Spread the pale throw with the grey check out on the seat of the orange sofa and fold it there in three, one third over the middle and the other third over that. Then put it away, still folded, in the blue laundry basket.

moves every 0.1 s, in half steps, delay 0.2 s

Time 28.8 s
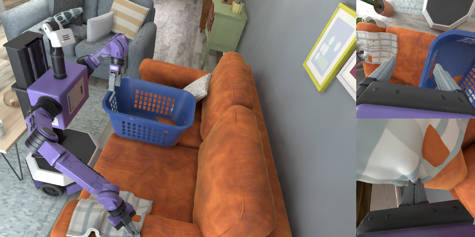C540 R503754348554578468565485574006e398688401 L448686504497595469510531594094e431664598

hold
hold
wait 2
R489488509495498503500
R482470519489498505500
R465446537485500510500e491448523
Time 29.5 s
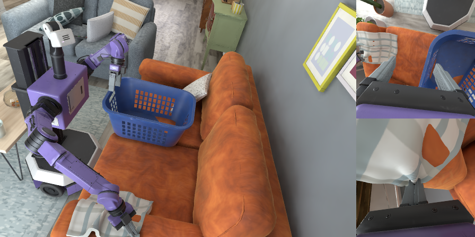C540 R503754348554577468565485574004e398687401 L448686504497595469510531595094e431664598

R447434554485502517500
R425442568495508525500
R411460575506514532500
R406480578516518535500
R406492578521520536500e493464526
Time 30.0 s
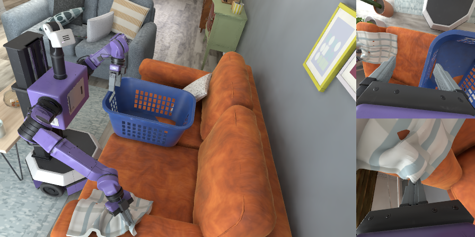C540 R496744356547579461566497575004e391674406 L448686504497595469510531595094e430664598

R407502580523520535500e498474523
R407512585523522535500e504478524
R409526591521522536500e513480527
R412542596520520537500e526484529
R418558597517520534500e535490527
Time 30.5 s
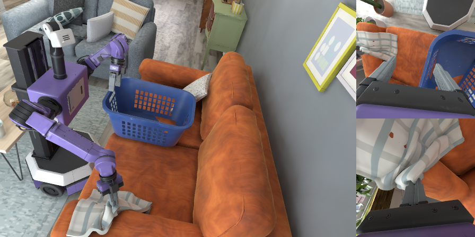C540 R476742374521593469576505565004e384663412 L448687504497595469510531595094e430664598

R422570596516518532500e544496524
R426576596515518531500e550502522
R429578596515516531500e555508519
R432576597514514529500e559514517
R436574599515512526500e560518516
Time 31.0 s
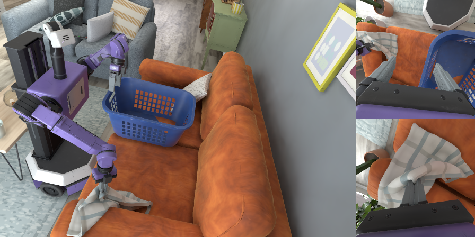C540 R458754395493598480582517555004e386659417 L448686504497595469510531595094e430664598

R449568605514508522500e561520513
R465562614517504515500e561524513
R485552622519496507500e556524513
R501544626519488500500e554524513
R515536629519484492500e552524514
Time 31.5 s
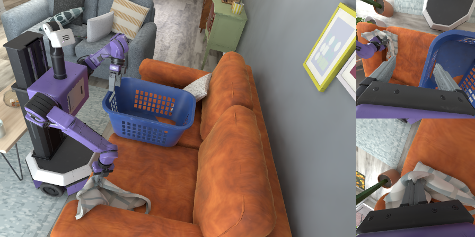C540 R446770418474596492582527551004e395660421 L448686504497595469510531595094e430664598

R523530631518482488500e553526518
R526528627518482488500e554526520
R526526619518482488500e552528521
R521522598517484489500e547526517
R515516574512488490500e537524512
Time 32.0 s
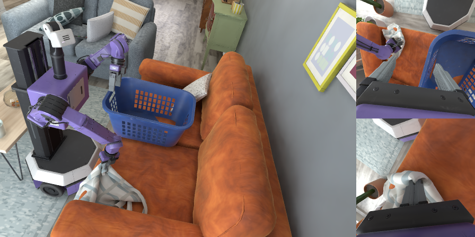C540 R449778446477597502576517562004e404663425 L448687504497595469510531595094e430664598

R509508542e525518505
Re517516501
hold
hold
R499500498502498499500
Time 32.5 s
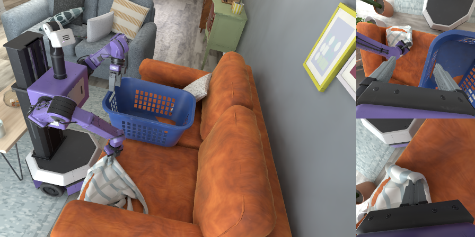C540 R452782461482598507572508569004e410666428 L448686504497595469510531595094e430664598

hold
R501500504502502499500
R504502509502510499500
R512502518504518499500
R519502528508528497500
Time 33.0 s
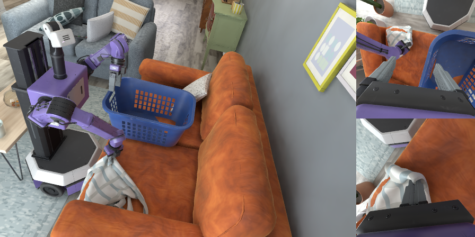C540 R453781461483598508572507569004e409666427 L448686504497595469510531595094e430664598

R526502536509536496500
R527502542509542496500
R530502542509542496500
R530502542511542495500
R530502542511544495500
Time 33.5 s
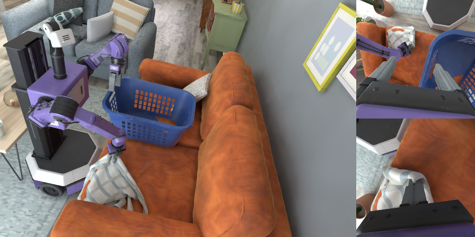C540 R457782467487598516585503552004e412667430 L448686504497595469510531595094e430664598

R530502542511544495500
R532502541509544496500
R532500539511542498500
R531498537512542497500
R532494531513544498500
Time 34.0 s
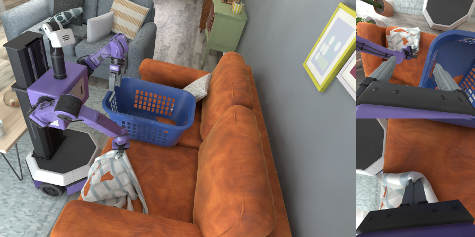C540 R465782477496596526598498522004e414667434 L448686504497595469510531595094e430664598

R533492529513544498500e516518502
R535490525514542500500
R534488523514542500500
R535486520514542500500
R535486520516542502500
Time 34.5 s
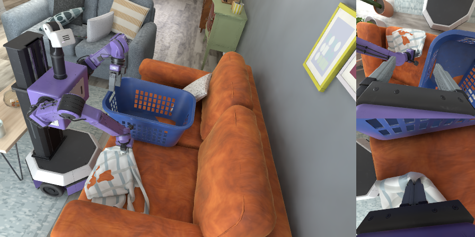C540 R472781484507593535599497488004e416668435 L448687504497595469510531595094e430664598

R536486519517542501500
R538488518517542501500
R538488518516542499500
R544492519516540502500
R551498519517540501500
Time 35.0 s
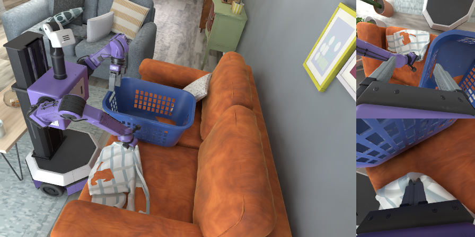C540 R481778488518589542590502457004e417668436 L448686504497595469510531595094e430664598

R563510519518540502500
R572520519520540501500
R582528520522540500500
R591534519522540500500
R596538519522540500500
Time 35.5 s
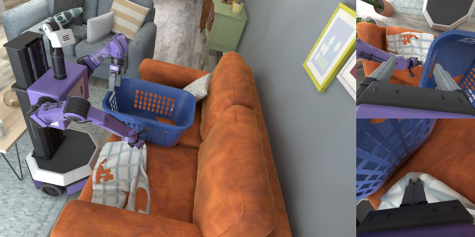C540 R494778492530584546573511432004e422673438 L448686504497595469510531595094e430664598

R597540517522538500500
R596540519522538497500
R593540518522538497500
R582534516518534498500
R563526512514526500500
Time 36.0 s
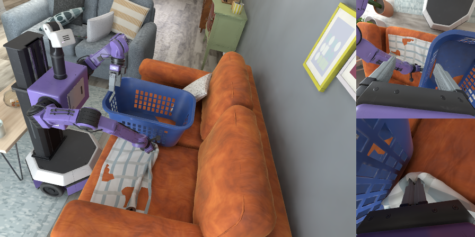C540 R515786496543576548550524417004e432689442 L448686504497595469510531595094e430664598

R539516508509518499500
R517508503506510498500
hold
hold
hold
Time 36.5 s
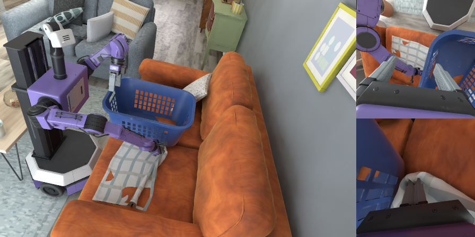C540 R529792499552571547534533412004e436701447 L448686504497595469510531595094e430664598

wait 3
R498502497
hold
hold
R497500499
hold
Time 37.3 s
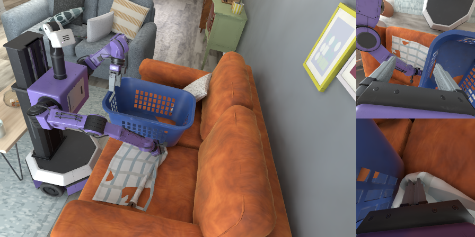C540 R529792498553571547534533412004e436701447 L448686504497595469510531595094e430664598

hold
R497500499500500500540
R497500499500500500540
R497502499500500500524
hold
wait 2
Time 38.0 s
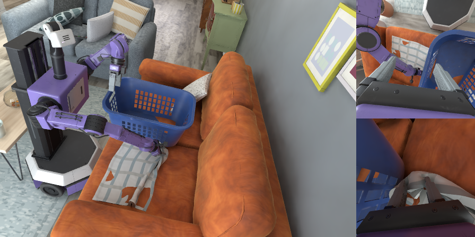C540 R529792499552571547534533412045e436701447 L448686504497595469510531595094e430664598

R493492497
R490476495
R482454488497498499500
R471434478493492500500e485450488
R463432472487484499500
R455444467483476499500
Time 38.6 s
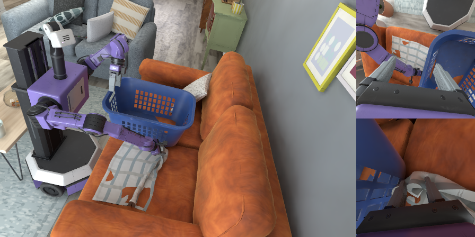C540 R528788498552571547534533412046e435697446 L448687504497595469510531595094e430664598

R451462470478468500500
R450470468476466499500
R450474468476464499500
R452474467476464499500
R452474467477464501500
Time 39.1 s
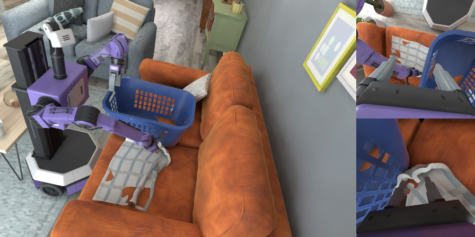C540 R519776491545577546550521416046e429683441 L448687504497595469510531595094e430664598

R451472470477464501500
R451470472478464500500
R451468477478462500500
R450468482479462501500
R451466487481460503500
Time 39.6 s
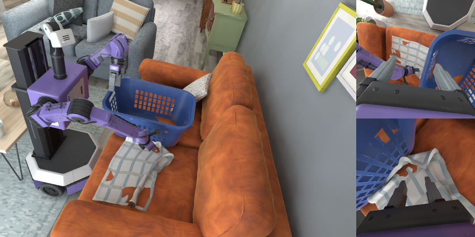C540 R509770484533584542572506430046e423674440 L448686504497595469510531595094e430664598

R450464490482460505500
R451462491484460505500
R451462494484460505500e492494495
R451462494484460505500
R452462493484462505500
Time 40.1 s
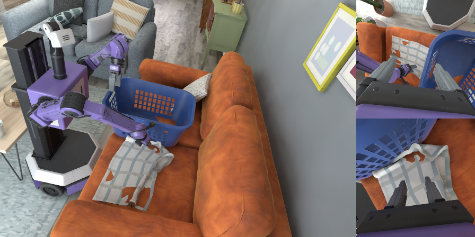C540 R498762481520590538589499454046e417667439 L448686504497595469510531595094e430664598

R452464493484462505500
R458468494487468506500
R468474495491474504500
R479484497493482504500
R488492500497490502500
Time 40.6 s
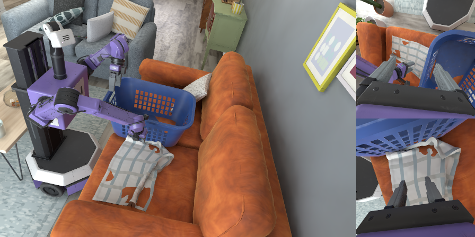C540 R489754480507595531598499481046e411662438 L448686504497595469510531595094e430664598

hold
hold
R497502499
hold
R498504494497498499509
R502504484494492499500
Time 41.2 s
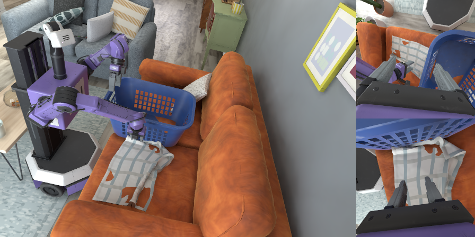C540 R486751480503596529599500489046e410661438 L448686504497595469510531595094e430664598

R506508470489484498500
R513512454483476497500
R517516441478470495500
R519516435475468495500
R519516430474466493500e530528502
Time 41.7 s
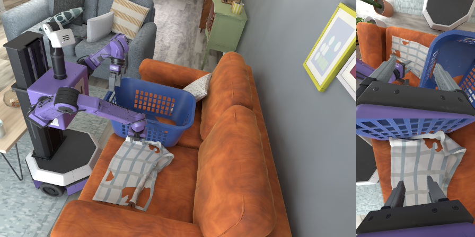C540 R488753474502597522600498500055e412662439 L448686504497595469510531595094e430664598

R521516429474464493500e529528500
R521516429474464493500e529528500
R521518429472464494500e529528505
R521518429474466493500
R518518429476464492500
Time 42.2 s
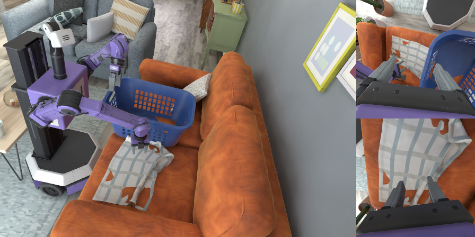C540 R493757458503600503596497528055e415665439 L448686504497595469510531595094e430664598

R517520427477464491500
R516522425478464488500
R514526426480464487500
R513528425483462485500e505524468
R510530424483462485500e503526460
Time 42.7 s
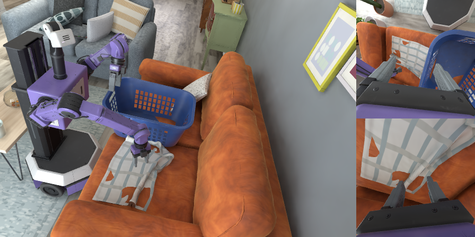C540 R498761442510599487584498554055e416667437 L448686504497595469510531595094e430664598

R510532424485462484500
R508532425485462484500
R508532425485462484500
R507532426485462484500
R506530429486462483500
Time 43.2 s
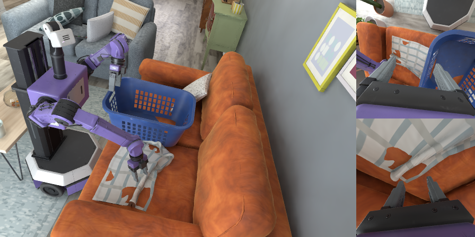C540 R501768425527594481564497576055e413669428 L448686504497595469510531594094e431664598

R506526439487468484500
R504520452490474488500e501534468
R502512470493484493500
hold
R497502495499498498500
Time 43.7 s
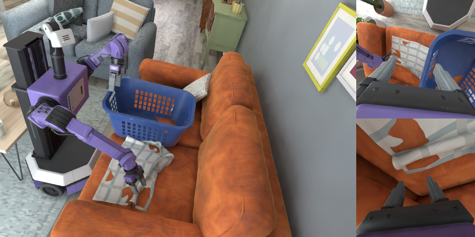C540 R503774411541589481543500590055e410673420 L448687504497595469510531595094e430664598

hold
hold
hold
R506512498500498500500
R514526496500496500500
R524546489500492500500
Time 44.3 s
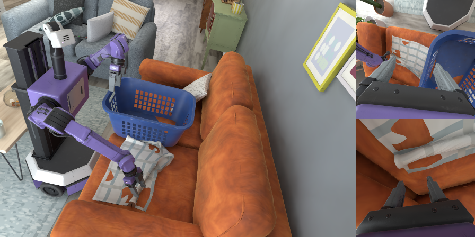C540 R503774409543588481541500591055e410674419 L448686504497595469510531595094e430664598

R532560486501490502500
R535568484501490502500
R531570485501492502500
R521564489500494500500
R511554495
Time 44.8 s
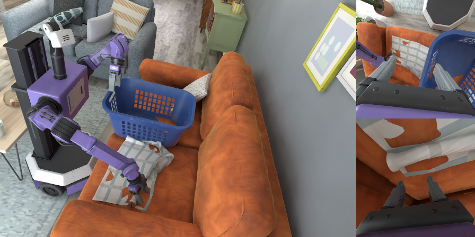C540 R510785407542589484536500593055e415684417 L448686504497595469510531595094e430664598

R503544501499496498500
R498534501
R497522502
hold
hold
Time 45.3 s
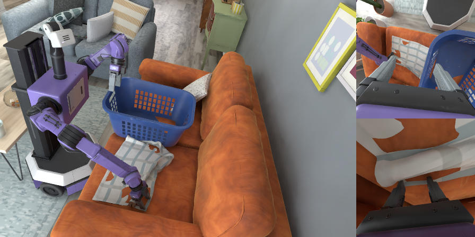C540 R512796405543589485533500594055e420694417 L448686504497595469510531595094e430664598

hold
R497502502500500500492
hold
R496502501500500500492
R496502501500500500492
R496502501500500500492
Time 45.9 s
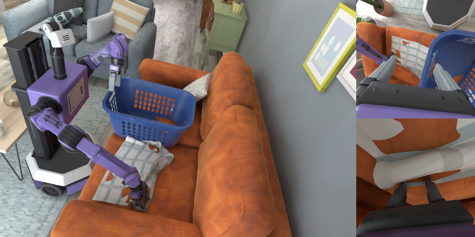C540 R512797405543589485533500594046e421694417 L448686504497595469510531595094e430664598

R496502501500500500492
R497502502498500501492
R497502502498500501492e508522502
R497502502499500498492e506522498
R496502501499500498492
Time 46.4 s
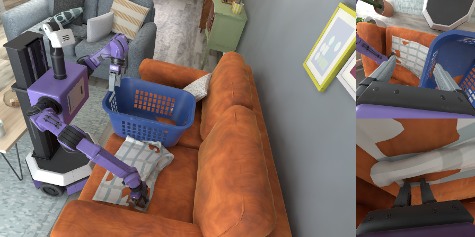C540 R512797405543589486533500595026e421695417 L448686504497595469510531595094e430664598

R497502499500500500492
R497500499500500500494
R498500501500500500496
R497500502499500498497
R497500502500500500497
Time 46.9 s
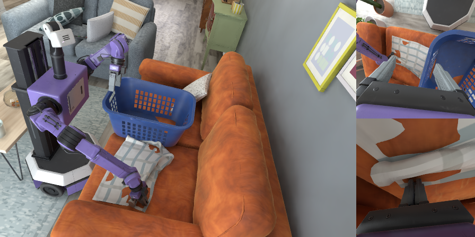C540 R512797405543589485533500594007e420695416 L448686504497595469510531595094e430664598

R497500502
hold
hold
hold
hold
